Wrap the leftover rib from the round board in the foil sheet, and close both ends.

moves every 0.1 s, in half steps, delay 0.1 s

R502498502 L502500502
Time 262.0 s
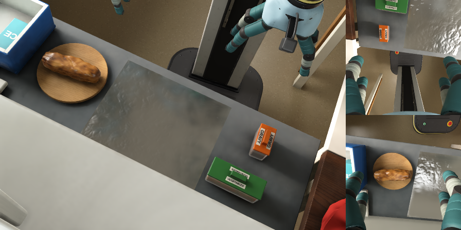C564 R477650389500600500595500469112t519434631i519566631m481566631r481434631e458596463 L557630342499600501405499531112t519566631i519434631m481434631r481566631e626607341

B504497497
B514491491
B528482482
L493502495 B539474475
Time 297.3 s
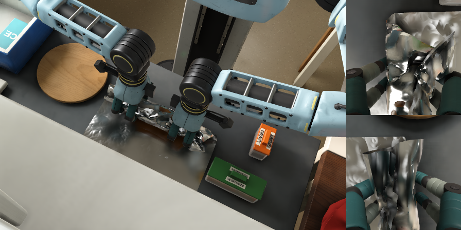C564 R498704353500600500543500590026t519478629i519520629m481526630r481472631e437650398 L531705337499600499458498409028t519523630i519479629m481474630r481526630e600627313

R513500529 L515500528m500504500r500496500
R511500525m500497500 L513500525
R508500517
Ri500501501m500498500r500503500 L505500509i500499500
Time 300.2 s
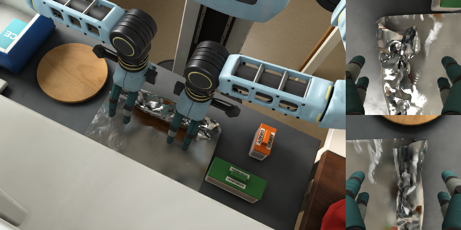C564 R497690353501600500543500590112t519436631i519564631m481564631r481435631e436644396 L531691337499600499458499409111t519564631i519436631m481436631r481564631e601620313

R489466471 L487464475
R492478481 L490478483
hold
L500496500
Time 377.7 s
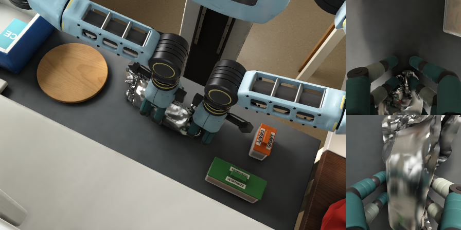C564 R515704352500600500554499584044t519471631i519531631m481529631r481470631e447635381 L542705337499600499447499415019t518517631i519483631m481483631r481518631e612627314

hold
L502496500
L510488497
L514478496
L512468497
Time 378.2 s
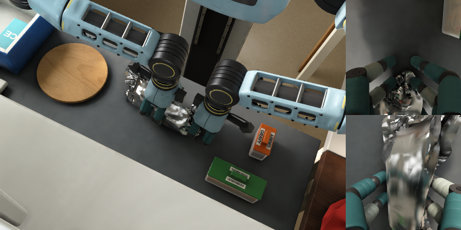C564 R515704352500600500554499584044t519471631i519531631m481529631r481470631e447635381 L543703336499600499447499415020t518518631i519482631m481482631r481518631e613626315

L508458499500500502500
L504450502503500506500
L503450506505500507500
L501454506505500511500
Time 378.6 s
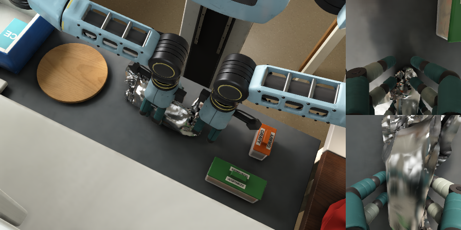C564 R515704352500600500554499584044t519471631i519531631m481529631r481470631e447635381 L544697336497600500447498415020t518518631i519482631m481482631r481518631e616624315

L495464509508500515500
L487476513511500523500
L480486518513500527500
L474494523516500530500
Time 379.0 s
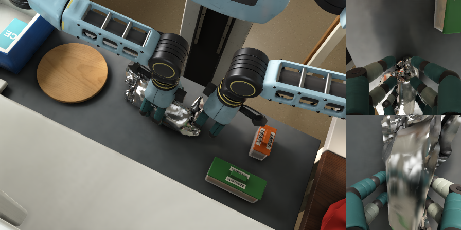C564 R515704352500600500554499584044t519471631i519531631m481529631r481470631e447635381 L543692337487599504447497415020t518518631i519482631m481482631r481518631e621623317

L470500523513500527500
L472508521510500521500
L476518517506500513500
L481528514503500508500
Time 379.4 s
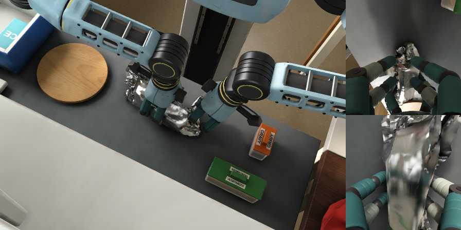C564 R515704352500600500554499584044t519471631i519531631m481529631r481470631e447635381 L538692341473596511448495415020t518518631i519482631m481482631r481518631e625626319

L487528512503500506500
L493520507
hold
hold
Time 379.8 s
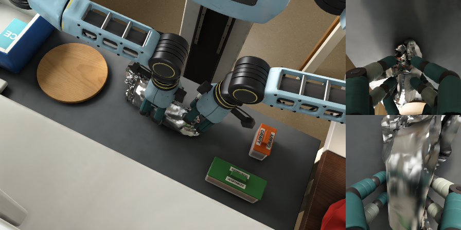C564 R515704352500600500554499584044t519471631i519531631m481529631r481470631e447635381 L536696342471595512448495415020t518518631i519482631m481482631r481518631e624628318

hold
hold
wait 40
Rr500510498 L504502500498500498500
L508506497498500496500
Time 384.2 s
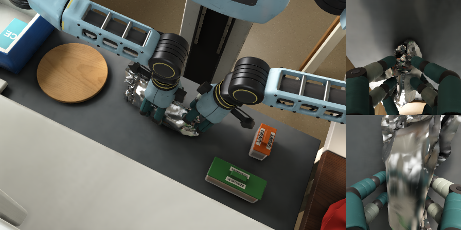C564 R515704352500600500554500584044t519471631i519531631m481529631r481470631e447635381 L536696342471595512448495415020t518518631i519482631m481482631r481518631e624628318

L511508495497500492500e496494498
L513508492497500492500
L515508492495500491500
L517508492495500489500
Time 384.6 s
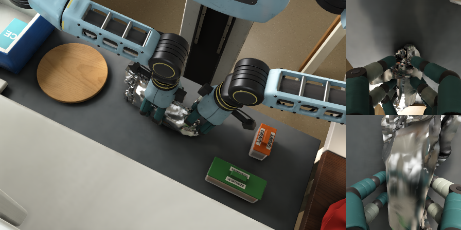C564 R515704352500600500554500584044t519471631i519531631m481529631r481470631e447635381 L538698341474596511448496415020t518518631i519482631m481482631r481518631e624627318

L519506490492500487500
L517506490492500485500
L517508488492500483500
L515512488492500483500
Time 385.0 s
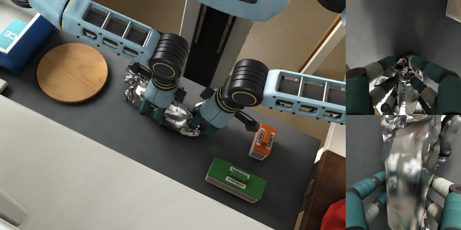C564 R515704352500600500554499584044t519471631i519531631m481529631r481470631e447635381 L541699339480598508447496415020t518518631i519482631m481482631r481518631e623627318

L511516491492500483500
L509518493490500483500
L506520497492500485500
L502520498492500485500
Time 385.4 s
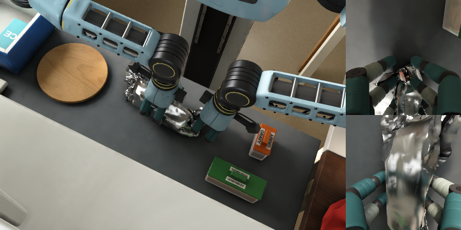C564 R515704352500600500554499584044t519471631i519531631m481529631r481470631e447635381 L543702337491600503447498415020t518518631i519482631m481482631r481518631e618627316

L500518500492500487500
L500516502493500489500
L500512502495500493500
hold
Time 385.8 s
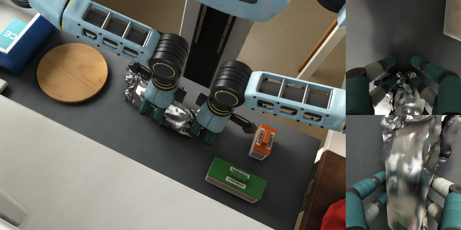C564 R515704352500600500554499584044t519471631i519531631m481529631r481470631e447635381 L544704337497600500447498415020t518518631i519482631m481482631r481518631e615628315

hold
hold
hold
hold
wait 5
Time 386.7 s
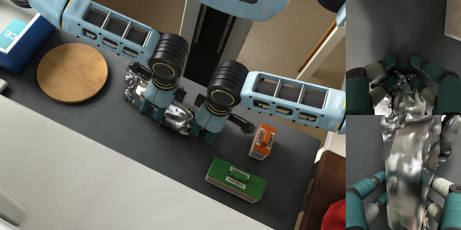C564 R515704352500600500554499584044t519471631i519531631m481529631r481470631e447635381 L544705337499600499447498415020t518518631i519482631m481482631r481518631e613628315

L502488502
Rt500501500i500495500m500498500r500504500 L502478502
Rt500486502i500511502m500513502r500488502 L502466502
R500498502t500474501i500524501m500527501r500475501 L500460500
R500488502t500474500i500526500m500528500r500473500 L500456500
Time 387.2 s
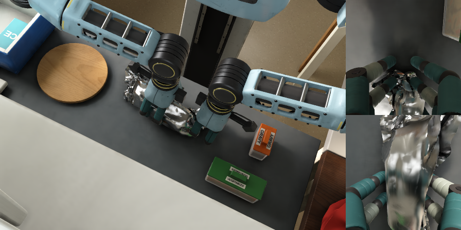C564 R515704352500600500554499584056t519464632i519535632m481534632r481465632e447635381 L544702337499600499447498415020t518518631i519482631m481482631r481518631e614626315

R500474504t500484498i500518498 L500456500
R500462504 L500456502
R500456504m500503499r500497499 L500456502
R500452504 L500460502
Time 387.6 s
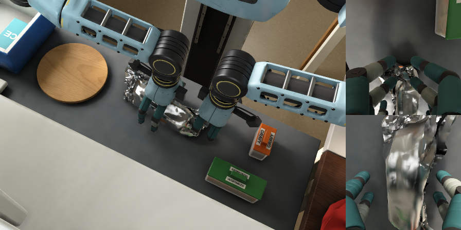C564 R515701352500600500554500584098t519443631i519557631m481557632r481443632e447633381 L544696336499600499447498415020t518518631i519482631m481482631r481518631e615624315

R498452504 L500464504
R498452504 L500476504
R500454502 L500484504
R500456502500500500500
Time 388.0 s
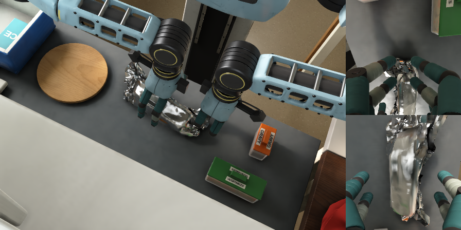C564 R515693352500600500554500584100t519442631i519558631m481558631r481442631e446629381 L544689337499600499447498415020t518518631i519482631m481482631r481518631e616621315

R500460502 L500496502
R500472502
hold
hold
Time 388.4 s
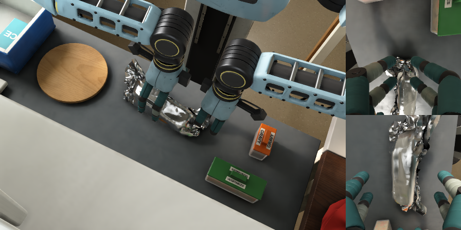C564 R515687352500600500554500584100t519442631i519558631m481558631r481442631e445627382 L544689337499600499447498415020t518518631i519482631m481482631r481518631e616621316

hold
hold
R487496510 L487494510t500512500i500488500m500488500r500512500
R474494517 L472490515t500524500i500477500m500476500r500523500
R459490527 L456488523t500533500i500467500m500466500r500533500
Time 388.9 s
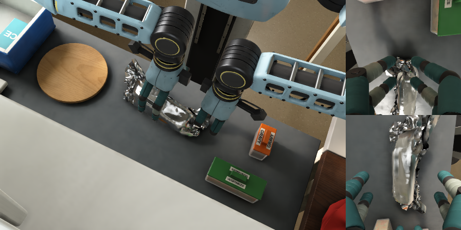C564 R514686353500600500554500584100t519442631i519558631m481558631r481442631e444626383 L543689337499600499447498415032t518525631i519476632m481477631r481524631e614621315

R449490532 L449490528
R444488537 L443492531i500484499r500516499e430492490
R442490539 L441494533
R440494541 L437498531
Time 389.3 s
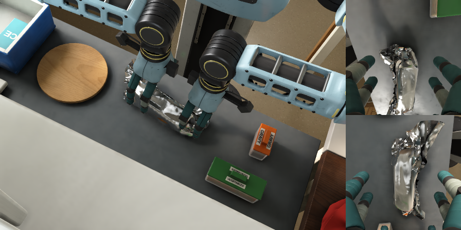C564 R507685357501600500554500584100t519442631i519558631m481558631r481442631e439626388 L536687340499600499447499415087t518552631i519449632m481449632r481551632e606621313

R440498543 L437502531t500501500
R442500543 L439508531
R448502542 L443514529
R454504537 L449516528
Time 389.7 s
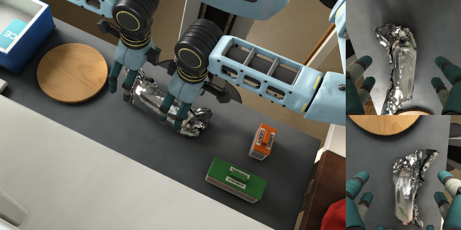C564 R498684363501600499554500584100t519442631i519558631m481558631r481442631e431625399 L526687345499600499447499415091t518554631i519447631m481446631r481553631e594620313

R461504533 L457516527
R474502521 L472512519
L487506512
hold
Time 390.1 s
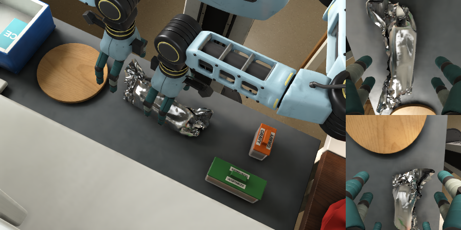C564 R490685369501600500554500584100t519442631i519558631m481558631r481442631e426625409 L518690349499600499447499415092t518554631i519447631m481446631r481554631e584623314

hold
hold
hold
R500502500 L500508502
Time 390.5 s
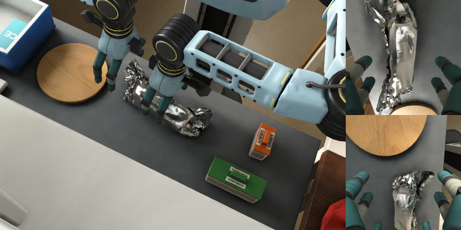C564 R490685369501600500554500584100t519442631i519558631m481558631r481442631e426625409 L518690349499600499447498415092t518554631i519447631m481446631r481554631e584623314

R498506498 L500518502
R498510496 L500530502
R497510494 L500534502
R497510494 L502538502
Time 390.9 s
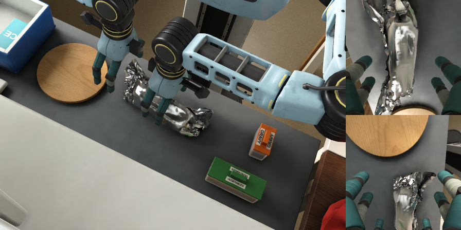C564 R489686368501600500554500584100t519442631i519558631m481558631r481442631e426625409 L517693350499600499447499415092t518554631i519446631m481446631r481554631e583624314

R495510494 L502538502
R495510494 L502540502
R495510494 L502538500
R495510494 L502538502
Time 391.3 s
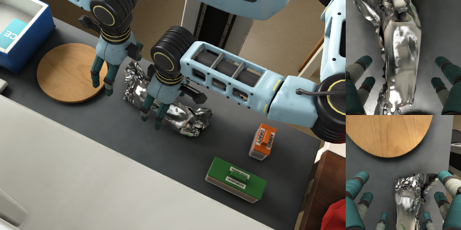C564 R488688367501600500554500584100t519442631i519558631m481558631r481442631e426626409 L517701350499600499447499415092t518554631i519446631m481446631r481554631e583628315

R498508496 L502532502
L502522502
R500502500
hold
